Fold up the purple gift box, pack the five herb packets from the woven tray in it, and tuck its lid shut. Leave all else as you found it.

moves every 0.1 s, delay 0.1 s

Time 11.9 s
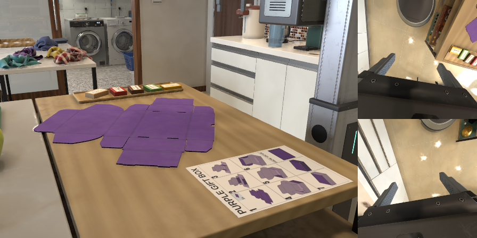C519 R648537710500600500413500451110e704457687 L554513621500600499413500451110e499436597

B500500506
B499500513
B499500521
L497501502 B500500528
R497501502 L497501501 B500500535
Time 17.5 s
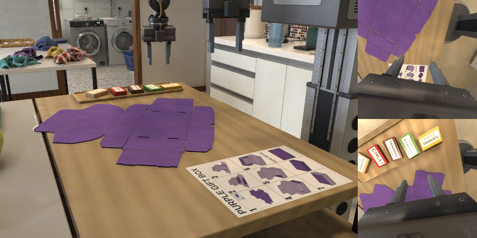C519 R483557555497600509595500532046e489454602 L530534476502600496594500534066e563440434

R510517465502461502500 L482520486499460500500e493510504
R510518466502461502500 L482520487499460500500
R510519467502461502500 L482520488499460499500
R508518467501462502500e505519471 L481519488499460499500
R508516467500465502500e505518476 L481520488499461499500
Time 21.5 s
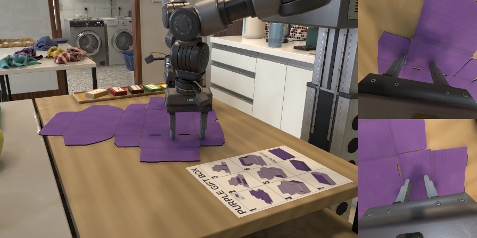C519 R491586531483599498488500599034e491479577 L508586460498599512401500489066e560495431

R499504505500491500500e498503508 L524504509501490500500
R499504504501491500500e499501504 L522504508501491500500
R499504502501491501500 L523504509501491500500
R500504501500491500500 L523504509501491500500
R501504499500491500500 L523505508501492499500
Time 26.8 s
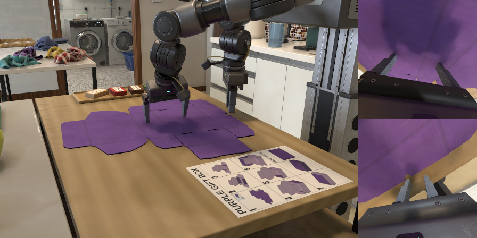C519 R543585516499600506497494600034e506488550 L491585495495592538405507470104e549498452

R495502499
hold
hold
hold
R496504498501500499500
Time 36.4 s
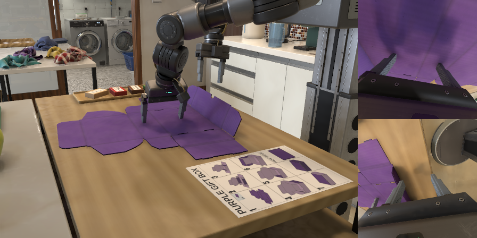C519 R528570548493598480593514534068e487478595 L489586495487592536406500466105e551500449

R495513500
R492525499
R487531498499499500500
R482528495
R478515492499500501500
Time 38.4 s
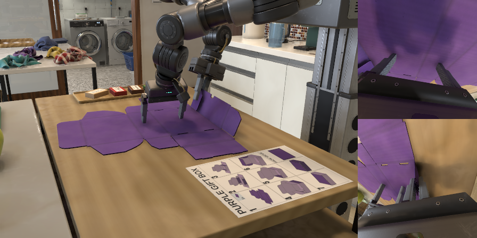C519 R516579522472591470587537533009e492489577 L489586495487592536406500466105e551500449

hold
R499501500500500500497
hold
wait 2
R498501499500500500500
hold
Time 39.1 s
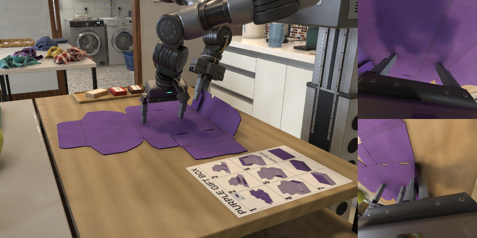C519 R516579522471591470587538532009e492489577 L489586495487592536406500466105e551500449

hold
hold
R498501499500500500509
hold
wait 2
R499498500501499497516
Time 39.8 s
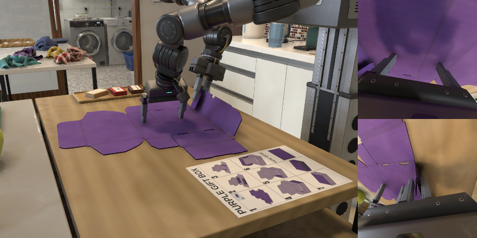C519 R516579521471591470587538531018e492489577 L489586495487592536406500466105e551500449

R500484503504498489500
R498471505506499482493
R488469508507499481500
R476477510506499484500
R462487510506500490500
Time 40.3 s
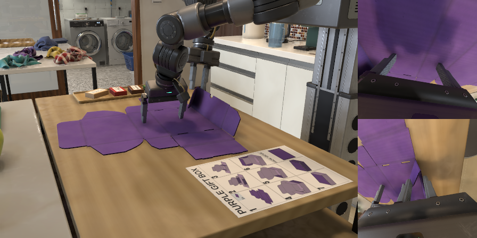C519 R515569524491597477592517535025e489479586 L489586495487592536406500466105e551500449

R452496509505500495500
R448502508505500497500e499493509
R447504509505501498500e499493503
R447503510505501499500e500493498
R449505510506500499500
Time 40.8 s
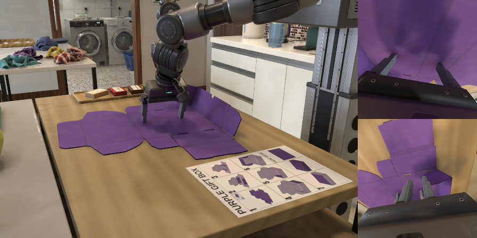C519 R491566530502599486593503536025e487474595 L489586495487592536406500466105e551499449

R451514508507498499500
R454524506507497499500
R460532506507497499500
R467536506507496499500
R479533503505496500500
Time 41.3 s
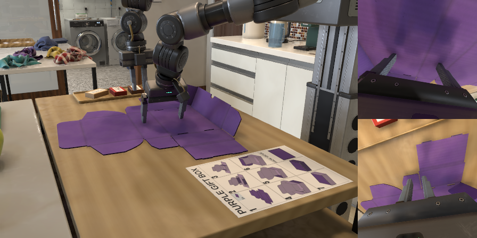C519 R466575534505600498592496539025e490478583 L489586495487592536406500466105e551499449

R491525499502496500500
R497514499
hold
hold
hold
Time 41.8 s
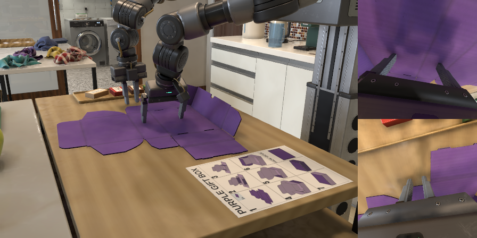C519 R461585535506600502590494544025e493487573 L489586495487592536406500466105e551499450

hold
hold
R499502499
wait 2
R499503498
R500506496501500499500
R501509494502500498500
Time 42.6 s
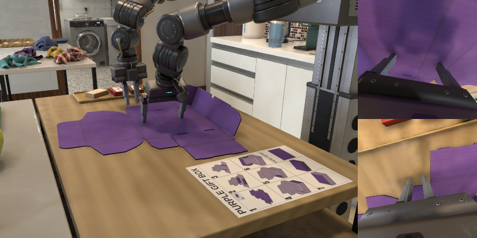C519 R461586535506600502590494544025e493487573 L489586495487592536406500466105e551499450

R501507493
R501505494
R501505494
R502506493
R503506492
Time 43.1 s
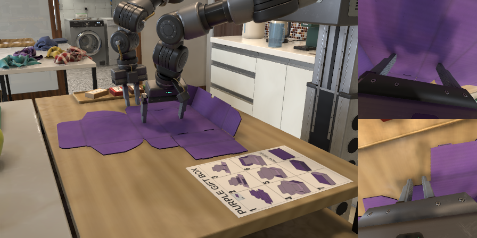C519 R461587534507600504590492543024e496489569 L489586495487593536406500466105e551499450

R503506492499499500500
R503506492496499506500 L504513499
R503504491493499512500
R504502490491499514500
R504501490491500512500
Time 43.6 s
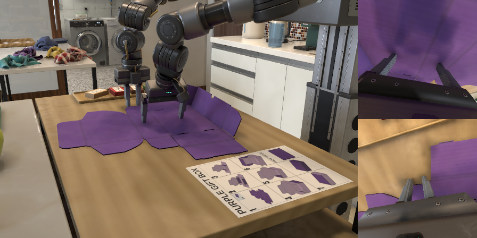C519 R462587533495600501591504542025e492487577 L489586495487593536406500466105e551499450

R504502490494504507500
R504504490496508502500
R504504491497510500500
R504504491496509500500 L504513499
R504504490492505497500
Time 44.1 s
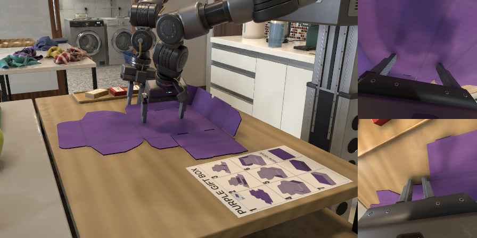C519 R462586533481598496593520531024e490487585 L489586495487593536406500466105e551499450

R504504489488501495500
R504504488485499494500
R504504488484498493500
R504504489485498491500
R504504489486497491500
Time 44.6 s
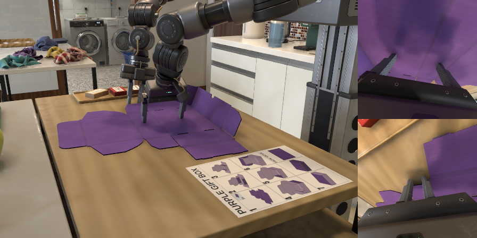C519 R462586533488597477595518525024e488489600 L489586495487593535406500466105e551499449

R504503488486497491500
R504501488486496490503
R504496487491493488503
R503490487496491487503 L503513500
R502492488498494491495
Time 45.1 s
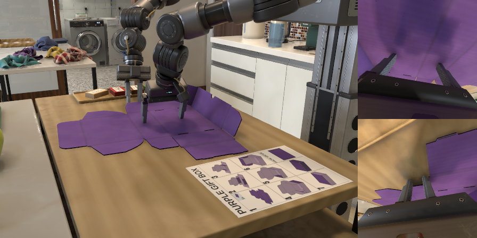C519 R463584531509591460595505532027e489491602 L489586495487593535406500466105e551499449

R501498493499498496500
hold
hold
hold
hold
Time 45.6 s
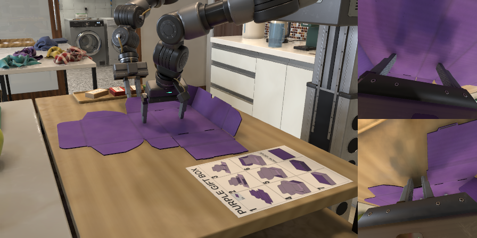C519 R464583529515590459594500535022e489491600 L489586495487593536406500466105e551499449

R499498496500500500489
R500495494
R501493492e498492496
R501493491500499499489
R502492488
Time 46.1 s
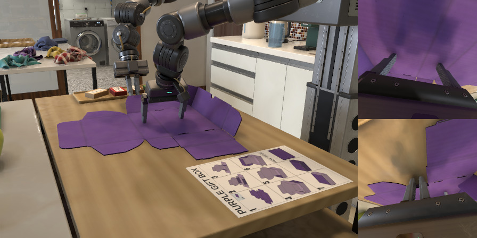C519 R465580528515590459594500535011e488489600 L489586495487593536406500466105e551499450

R503492484500499500500
R505492478501495503500
R507494473502490505500
R509499468502488506500
R511504466502488506500
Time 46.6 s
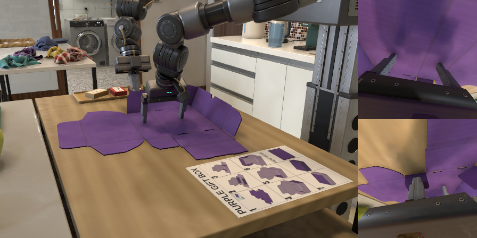C519 R468575516515591462589504545000e489485588 L489586495487593536406500466105e551499450

R511512468501489506500
R509520472499489505500
R506524480498489504500
R504523486498491503500
R501515494499495502500
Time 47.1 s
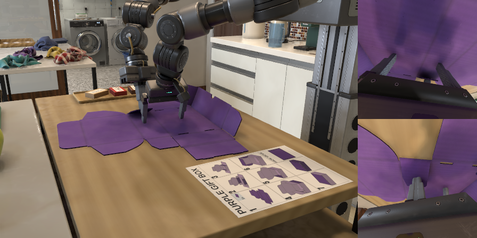C519 R474583502513593465577512563000e494491573 L489586495487593536406500466105e551499450

R499505498500496501514
R498494502502489504511
R496482507503479508531
R493475510504475511500e496464497
R492476512505475511500 L503511500
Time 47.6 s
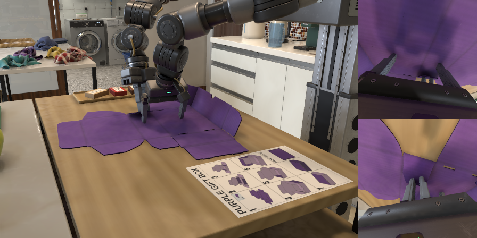C519 R474579503512595470558518580019e493481572 L489586495487592536406500466105e551499450

R490481510507475511500 L500501499500499498500
R489485509508474511500e504480487 L501490499500498498460
R490487507508475511500e504487488 L514485500500498499460
R491488507508475512500e505491489 L530488501499498502460
R492489507508475512500e505493490 L539496505497497506460
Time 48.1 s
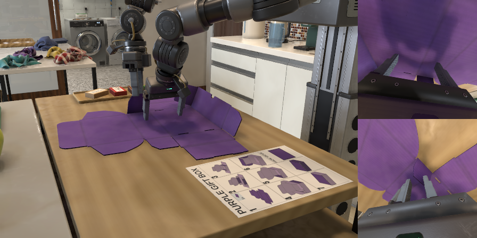C519 R469570508503599485516514598031e495472567 L490583495488593535407501464088e552497446

R490494506508475510500e505497489 L537501508497497509460
R484508503507476505500e508513482 L526506507498498507460
R481521500506477501500e513528475 L514511505499498503460
R488519499504485500500 L504515502500499501465
L500515500
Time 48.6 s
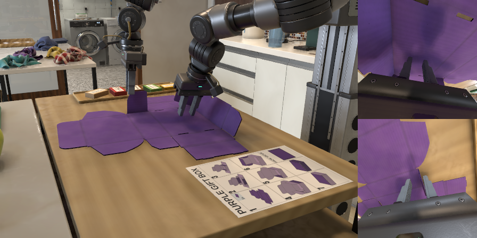C519 R462571510494600497469501595031e499475559 L507584497476592530409489460020e562503432

R500500500 L501508499
hold
hold
hold
R499511499500500499497
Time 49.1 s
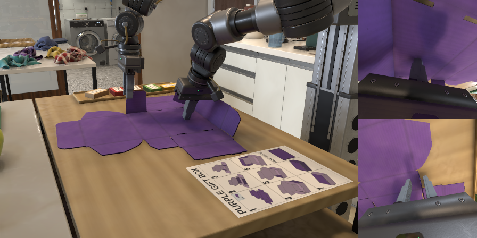C519 R461573510493600498464500593031e500477557 L506586498475592531409488460000e563504432

R500521499500500500497e504522494
R501525499500500500497
R501524500
R501515500500500500497
R500506500
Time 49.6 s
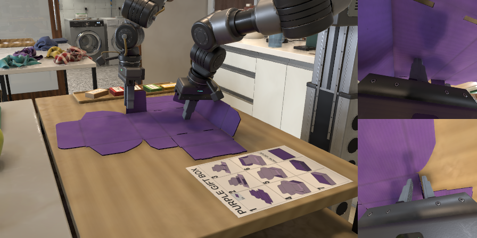C519 R461582510494600498464500593025e502486555 L506586498475592531409488460000e563505432

hold
R499500500500501500497
R499500499
R499501499500500500497
hold
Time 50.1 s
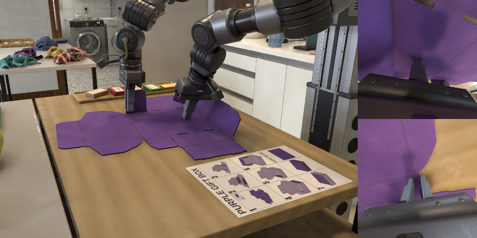C519 R462583510494600498465500594016e503487554 L506586498475592531409488460000e563505432

R499501500500500500497
R499500500
R499500500500500500497
hold
R500501499500500500497
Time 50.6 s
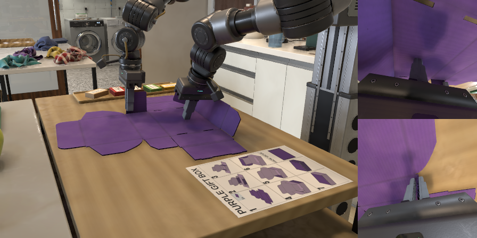C519 R461583510494600498465500594010e503487555 L506586498475592531409488460000e563505432

hold
R501501498500500500497
hold
hold
R503498499499500502500
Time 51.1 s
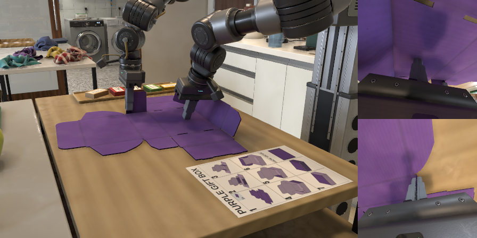C519 R461583511493600498465499594002e503487555 L506586497475592531409488460000e563505432

R505493499497499505500
R508489501496499507506
R512487502496500506500
R515485503496499506500 L500508499
R518485502496499507506
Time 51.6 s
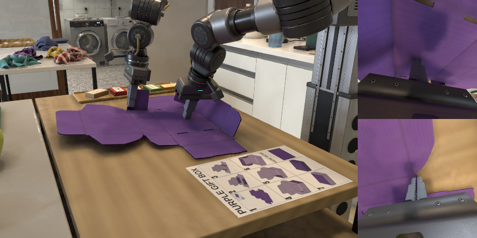C519 R463580512480598494466499594003e496481565 L507585498475592531409489460000e563504432

R521487503496499508500
R523490504496499508500
R524493505496498509500
R525496505496498509500
R525499504496498509500
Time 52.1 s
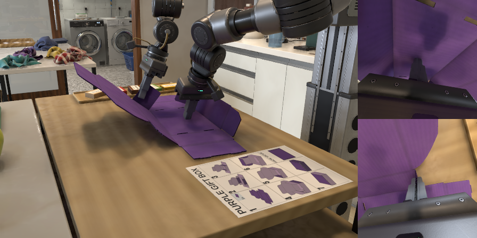C519 R471574515461591487466499594003e492476574 L507586498476592531409489460000e563505432

R526503504497498507500
R526507504498498504500
R525511504499498501500
R521513503
R516514502
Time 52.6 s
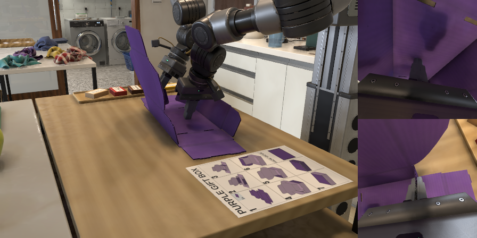C519 R482575519447583481466500594003e493479573 L507586498476592531409489460000e563505432

R511511500
hold
hold
R503507498500501499490
R501509498499502501500 L499505497
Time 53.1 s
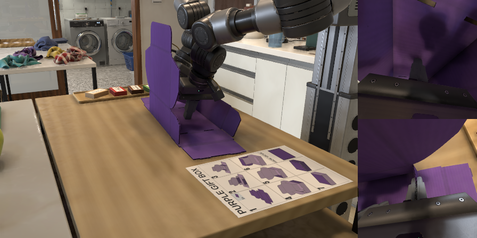C519 R485577520447583481466500594003e493481573 L507586498476592531409489460000e563505432

R501509498499502501500 L502491491501502500500
L505476482503504500500
L506474467507504500500
L507485454510503500500
L506494448511503499500
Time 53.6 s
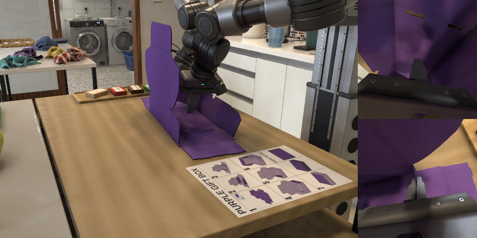C519 R485577520446582482468500595002e493481572 L509578490477590536407491463000e568500424

L503498447511502499500e529493473
L502499449511502500500
L502499447511502500500
L502497447511502500500
L499497449510502500500
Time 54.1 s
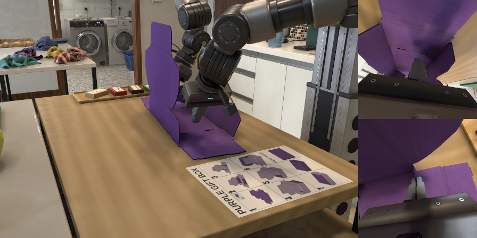C519 R485577520446582482468500595002e493481572 L512576462479581554406498466000e583498410

L485500458509501500500
L469504470507500501500
L464505491505500501500
L469506508502500501500
L484506518499499503500
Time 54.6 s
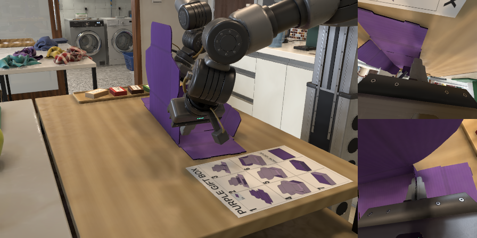C519 R485577520446582482468500595002e493481572 L501576444479571567405502468000e569497422

L501505521498498506500e524509480
L513503516496497509500
L520501514494496512500
L521501517490494515500
L518499523486491517500
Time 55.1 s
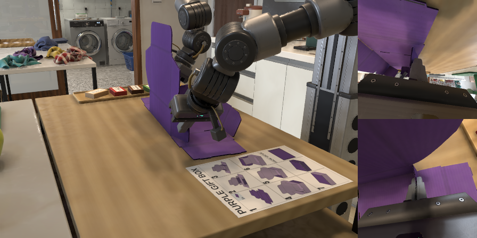C519 R485577520446582481468500595002e493481572 L505578454464572560408484464000e590504408

L512499529483488514500
L506499532481487510500
L498500532479488508500
L490500530479490508500
L480501528481491508500e464513527
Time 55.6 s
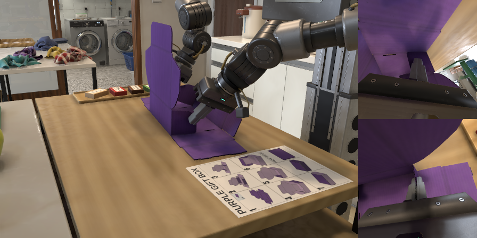C519 R485577520445582482469500595002e493482571 L509577468439576522423451459000e593511410

L473501524483492508500e462512530
L471500516486494507500
L473501508491495506500
L483501503495497504500
L496500501499499500522
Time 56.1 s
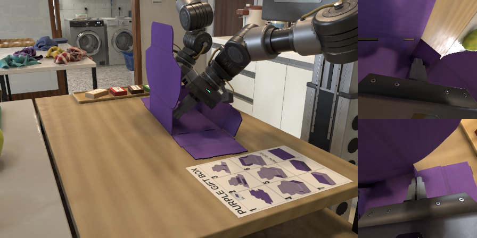C519 R485577520445582482469500595002e494482571 L497577477429571497435433465000e579515421

L508493502504501493500e492486499
L518486502506502486500e485471496
L525481498507502482540e485465495
L531481492508503477540
L537482485509504474532
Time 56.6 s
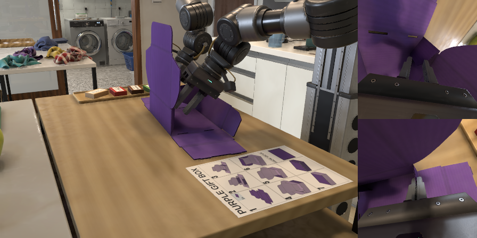C519 R485577520445582482469500595002e494482571 L503572478441581502424446463036e574506420

L541484481508505474500e504462483
L542489482507505477500e506462484
L541496487504504484500e509471486
L540502494501502490500e512487488
L540507499499501495500e513498490
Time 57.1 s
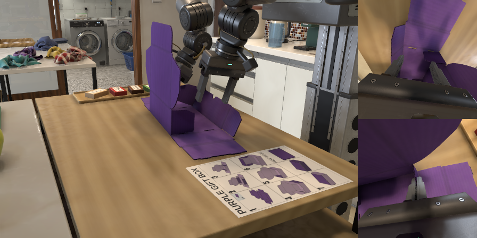C519 R485577520445582482469500595002e494482571 L527565470479596517407486465068e579488411

L540509501498501498500
L539510502498502498500e510502494
L538509503498501498500e506495495
L537509503498501499500e506498496
L532508502498501499500e505502497
